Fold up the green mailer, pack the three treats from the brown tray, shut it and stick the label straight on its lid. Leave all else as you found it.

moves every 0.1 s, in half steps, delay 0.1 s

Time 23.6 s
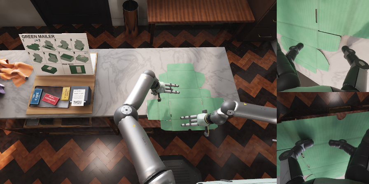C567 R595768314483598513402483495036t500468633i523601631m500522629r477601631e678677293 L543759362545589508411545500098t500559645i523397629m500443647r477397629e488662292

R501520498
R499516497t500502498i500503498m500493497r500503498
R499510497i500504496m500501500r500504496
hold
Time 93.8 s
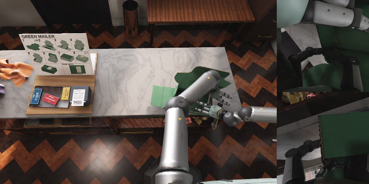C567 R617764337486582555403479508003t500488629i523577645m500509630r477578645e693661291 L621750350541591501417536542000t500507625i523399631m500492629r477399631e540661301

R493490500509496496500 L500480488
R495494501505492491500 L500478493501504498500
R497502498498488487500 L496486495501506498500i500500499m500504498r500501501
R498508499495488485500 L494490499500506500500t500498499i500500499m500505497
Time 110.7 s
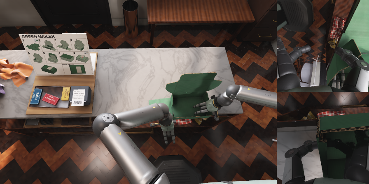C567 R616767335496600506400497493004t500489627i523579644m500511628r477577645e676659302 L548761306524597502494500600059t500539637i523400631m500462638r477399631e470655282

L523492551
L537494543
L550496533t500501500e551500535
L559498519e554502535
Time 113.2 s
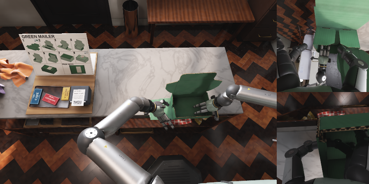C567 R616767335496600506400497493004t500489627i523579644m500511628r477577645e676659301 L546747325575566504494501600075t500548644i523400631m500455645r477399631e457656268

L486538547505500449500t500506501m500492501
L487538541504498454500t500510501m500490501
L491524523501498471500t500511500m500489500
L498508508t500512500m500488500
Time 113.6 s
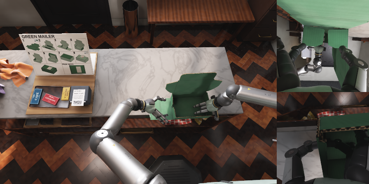C567 R616767335496600506400497493004t500489627i523580644m500511628r477577645e676659302 L543754334593536505494500600088t500553645i523400631m500448647r477399631e464671269

Lt500512500m500488500
Lt500512500m500490500
Lt500509500
hold
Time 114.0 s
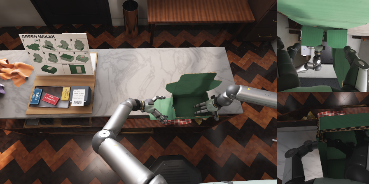C567 R616767335496600506400497493004t500489627i523580644m500511628r477577645e676659302 L543754334594535506494500600115t500566645i523400631m500434647r477399631e466674269

Lt500501500
Lt500501500m500499500
Lt500507497m500492498
Lt500519491m500480492
Lt500527485i500498498m500472486
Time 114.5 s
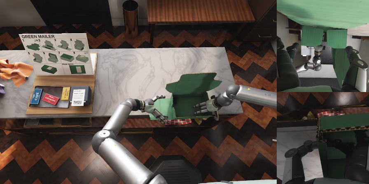C567 R616767335496600506400497493004t500489627i523580644m500511628r477577645e676659302 L543754335594535506494500600121t500570645i523400631m500431647r477399631e466674269

Lt500525484i500498497m500472484r500499498
Lt500519486m500481487r500499498
Lt500512490m500491493r500498498
hold
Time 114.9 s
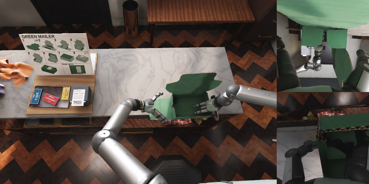C567 R616767335496600506400497493004t500489627i523580644m500511628r477577645e676659302 L543754335594535506494500600126t500595631i523401632m500400631r477401632e466673269

hold
L521506503500500512500r500497496
L543510507499500525500
L552510510499500529500
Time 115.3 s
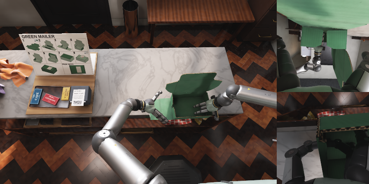C567 R616767335496600506400497493004t500489627i523580644m500511628r477577645e676659301 L546755335591540506494500600126t500602625i523402633m500398629r477401632e466671271

L551512512497500528500
L550514509498500520500
L547514507499500509500
L547514503499500506500
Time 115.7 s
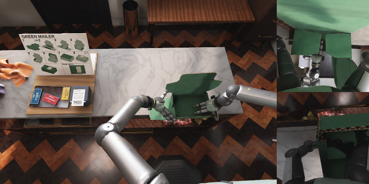C567 R616767335496600506400497493004t500489627i523580644m500511628r477577645e676659302 L555758337584554505494500600126t500602625i523402633m500398629r477402633e470670276

L545512503501500505500r500500499
L535510504t500499502i500498497m500502501r500501500
Lt500495505i500502500m500506504
L502506504502498501500t500500501i500506502m500509506
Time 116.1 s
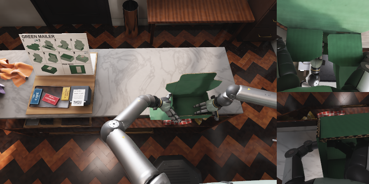C567 R616767335496600506400497493004t500489627i523580644m500511628r477577645e676659302 L564760337582557504495501600126t500603625i523402633m500398629r477397629e474671279

Li500508503m500511507r500501500
Li500493493m500512508
Lt500493505i500492493m500498498r500504502
Li500491494m500495497
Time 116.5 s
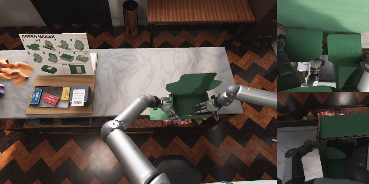C567 R616767335496600506400497493004t500489627i523580644m500511628r477577645e676659302 L564760337582557505494501600126t500604625i523406634m500407635r477396628e474671279

Lm500494496
Lm500499499r500504502
Lt500497503m500502502
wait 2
L505506499
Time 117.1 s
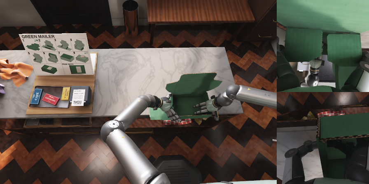C567 R616767335496600506400497493004t500489627i523580644m500511628r477577645e676659302 L563760337582557505494501600126t500600627i523400630m500403632r477397628e474671279

L505506496
R498526496501502491500 L506506494
R498526496500502488500 L507506492
R498526496500502488500
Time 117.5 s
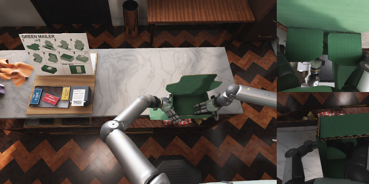C567 R616767335497600506400497494004t500489627i523580644m500511628r477578645e675659302 L564760337582557505494500600126t500601627i523400630m500404633r477398630e474671279

R499528495500502488500 Lm500501500r500501500
R499528495501502487500
hold
hold
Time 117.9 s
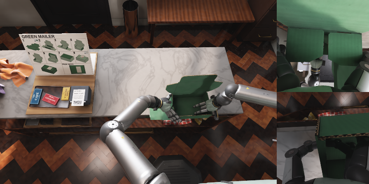C567 R616767335498600505400498494004t500489627i523580644m500511628r477578645e674659302 L564760337582557505493501600126t500601627i523400630m500405633r477399630e473671278

R498520496 Lt500496504r500500499
R498512496t500512493i500498501m500481489
R497508498t500504498i500499500m500493497
R496504500t500500499i500501500m500500499r500501500
R497500501t500499499i500501500m500501499r500501500
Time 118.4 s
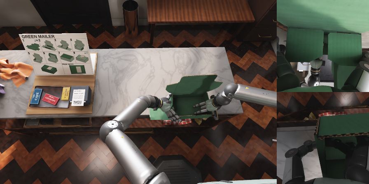C567 R616767335499600504400499494004t500489628i523580644m500510629r477578645e674658302 L564760337582557505493501600126t500601627i523400630m500405633r477398630e473671278

R497498501t500499499i500500501r500499500
Ri500499500m500501500r500499500
R497500501t500498499i500500499m500503500
Rt500494500i500505497m500505500r500505497
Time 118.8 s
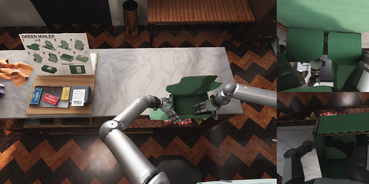C567 R616766335502600505400502494008t500486629i523580644m500512629r477578645e672658303 L564760337582557505493500600126t500600627i523400630m500405633r477398630e473671278

Rt500493500i500512493m500505501r500517491
Ri500522487r500516491
R500496500t500498500r500518489
R500466507504500498500i500510493m500501501r500511491 L502504497t500498501r500500499
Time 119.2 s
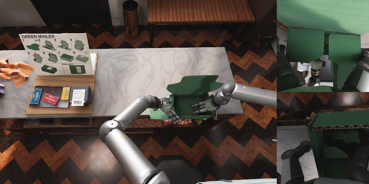C567 R616766335503600505400503494019t500480628i523590638m500517630r477590639e671658303 L564760336582557505494501600126t500599628i523400630m500405633r477398630e473671278

R500432516508500495500i500504496e496456511 Lr500500499
R499420521505502491500t500501501r500503497 Lr500500499
R500426519503502488500t500503500m500499500r500504497e475448515 Lr500500499
R502454513502500489500t500501500m500495500e471464513
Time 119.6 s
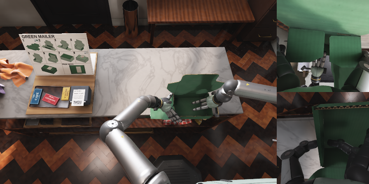C567 R615755338506599509400507495020t500480628i523601630m500518630r477598633e671650305 L564760336582557505494501600126t500599628i523400630m500405633r477398630e473671278

R501488505500500493500 Lr500500499
R502502504t500499500m500495500 Lr500500499
R502504501500500496500m500495500 Lr500500499
R503512499m500495500 Lr500500499
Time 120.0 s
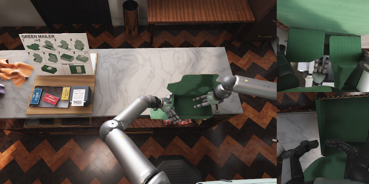C567 R615749340512599509401512495014t500481629i523602629m500513630r477602629e667646307 L564760336582557504494501600126t500599628i523400630m500405633r477398630e473671278

R503522499m500495500 Lr500500499
R503524499m500495500 Lr500500499
R504520498m500495500 Lr500500499
R502518497t500504499i500500501m500497498r500499501 Lr500500499
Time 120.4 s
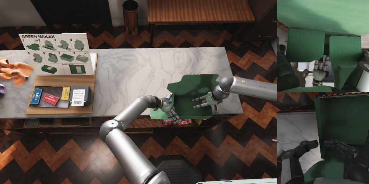C567 R616753341514599509401514495010t500480629i523602629m500508631r477603629e665648307 L564760336582557505494501600126t500599628i523400630m500405633r477398630e473671278

R502516497t500509496i500498502m500490493r500496503 Lr500500499
R502510497t500515492i500495504m500482485r500494505 Lr500500499
Rt500518490i500494505m500477482r500494505 Lr500500499
Ri500494505r500494505 Lr500500499
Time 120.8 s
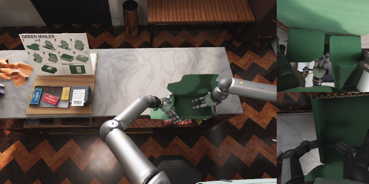C567 R616756341513599509401514495006t500482628i523601631m500506629r477599632e664650307 L564760336582557504494501600126t500599628i523400630m500405633r477399630e473671278

Ri500494505m500477483r500494505 Lr500501499
Ri500494505r500493505
Ri500493505r500493505
R502504497i500493504r500496503
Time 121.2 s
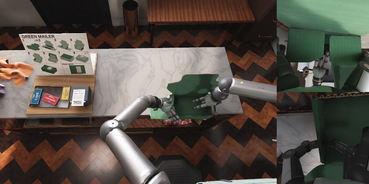C567 R616756341513599509401513496005t500483628i523594636m500506629r477593637e665650307 L564760336582557504494501600126t500599628i523400630m500405633r477399630e473671278

Ri500494504r500496503
Ri500494503m500477484r500498501
Ri500493504r500499500 L503504495
Ri500496502r500501499
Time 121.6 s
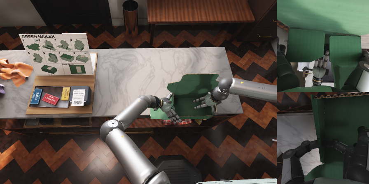C567 R616756341513599509401513496005t500483628i523587641m500506629r477588641e665650307 L564760336582557504494501600126t500599628i523400630m500405633r477399630e473671278

Ri500496502r500498501 L506502494
Rt500514492m500480487r500496502 L509502493
Rt500506497i500499500m500491495r500498501
Rt500499500i500502499m500499500r500501499 L508502495
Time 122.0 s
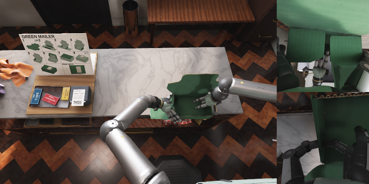C567 R616756341513599509401513496005t500483628i523581644m500506629r477586642e665650307 L564760336582558504494501600126t500600627i523400630m500405633r477399631e473671278

Ri500502499m500501500
Rt500499500r500502499 Lt500497503r500499498
Rm500501500
Rt500498500m500502500
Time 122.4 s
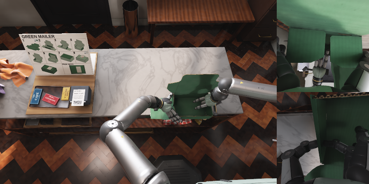C567 R616756341513599509401514495009t500481629i523582643m500508629r477587641e664650307 L565760336582557505494501600126t500600627i523400630m500405633r477399631e473671278

Rt500496500i500505497m500507500r500503498
Rt500496500i500512492m500510501r500509494
Rt500497501i500513491m500511502r500512492 Lt500495504i500501501m500501501r500499499
R501498498i500514490m500509502r500511492
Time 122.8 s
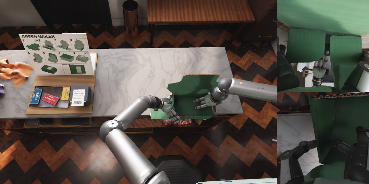C567 R616756340513599509401514495018t500478628i523586641m500513629r477590639e664650307 L565760336582557505493501600126t500600628i523400630m500405633r477399631e473671278

R501478498i500510493r500507494
R501452498t500505499i500508494m500499499r500505496
R510454499500502496500t500512496i500501500m500487494r500501499e494468506
R522474499500502488500t500517492i500494505m500478488r500498501e481472508
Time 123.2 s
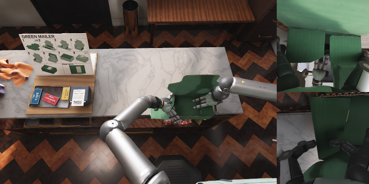C567 R616752341513599509401514495028t500476629i523601631m500521630r477599632e666647307 L565760336582557505494500600126t500599628i523401631m500406634r477399630e473671278

R524488498501502487500t500519490i500494505m500475485r500494505e477480507 Lt500497502i500501500r500501499
R525492501501502487500t500514493i500494505m500482490r500494505e478480505
R519504500501502491500t500510496i500494505m500489496r500494505
R508516498t500510496i500493505m500487495r500494505
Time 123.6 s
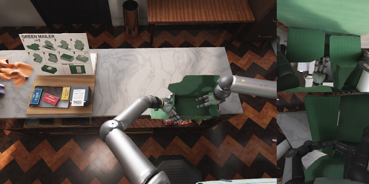C567 R621748341523597510403523497000t500490624i523596635m500504623r477596635e662642308 L565760336582557505494500600126t500598629i523402632m500406634r477399631e473671278

R503522495t500512495m500485493r500495504
R499520497t500513493m500483490r500496503
R499522497t500513493i500496502m500483489
R501530494t500514492i500496502m500482488
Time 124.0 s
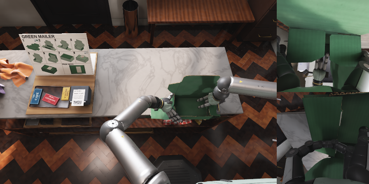C567 R621751341523597510403524497000t500492626i523589640m500504626r477590639e661643308 L565760336582558505494501600126t500598629i523402631m500406634r477400631e473671278

R503532495i500496502
Ri500495503
Ri500495503m500483487
Lr500498497
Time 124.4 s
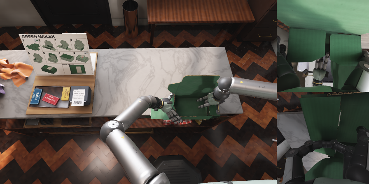C567 R621751341521597510402522498000t500491626i523585642m500502626r477589640e662644308 L565760336582557505494501600126t500598629i523402631m500406634r477400632e474671279

R506528494i500498501
R511514497498498503500t500512494i500503498m500487491r500502498
R515498502497496517500t500505498i500511493m500497498r500504497
R515496502499496525500t500495502i500519487m500508503r500511491
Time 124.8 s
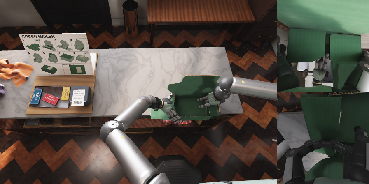C567 R621751341518598510402519497000t500492626i523581644m500503627r477589640e665644307 L565760336582557504494501600126t500598629i523402631m500406634r477400631e474672279

R512494500501498529500t500497502m500505504r500513490 L502502497
R510498495503500530500t500494502i500513490m500509504
R509500496503500530500t500498501m500506503
R508504498502500527500t500495501m500508502
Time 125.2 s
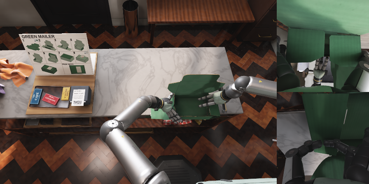C567 R623751341497599510400498495003t500489628i523599632m500509630r477598633e682644301 L565760336582558505494501600126t500598629i523402631m500406634r477399630e473671278

R508506498502502527500t500499500m500504501r500502498
R508506498503502530500t500496500m500507500e552516464
R510506499504500533500t500494500m500509499
R504508498503500537500t500490501m500513499r500503497
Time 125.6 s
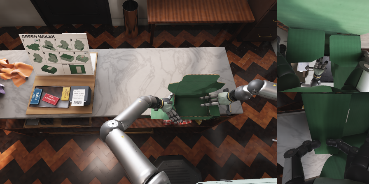C567 R624752341476596512403477496012t500486629i523602629m500516631r477601631e694647293 L565760336582558505494501600126t500598629i523402631m500406634r477399630e473671278

R492510498502502539500t500487501m500512499
R477512496502502532500t500483501
R461514495501500522500t500480502m500507501
R458510496500500507500t500480504m500505502
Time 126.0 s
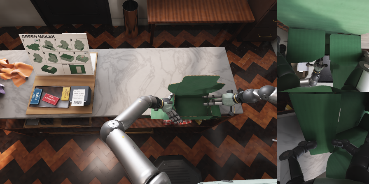C567 R623753342453587515412453496035t500476627i523603629m500528630r477600631e703652285 L565760336581558505493501600126t500598629i523402631m500406634r477399631e473671278

R461504495499500495500t500483504
R469494498500500488500e472490527
R474492496502500489500t500495501e472488527
R480494495502500489500t500499501
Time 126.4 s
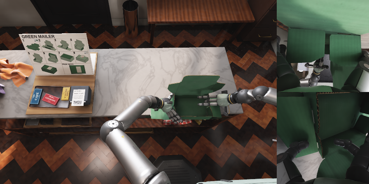C567 R615753341454588515411454495059t500457630i523603629m500533632r477600631e699653289 L565760336582557505494501600126t500598629i523402631m500406634r477399631e473671278

R481496496500500488500t500503501 Lr500500499
R486504496504502474500t500505501
R489512498509502454500t500507500
R493518500511502451500t500507501
